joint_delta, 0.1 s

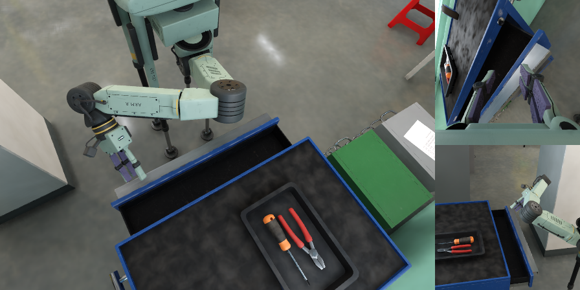R joints 5 117 78 118 99 115 -59, 537 -362 985, 72 5 -69, -57 -52 -64, 49. Torso joints 567. Camera 837 -306 1710, -33 26 -91, 51 86 6

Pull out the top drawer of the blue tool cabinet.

R480485482461467503469503
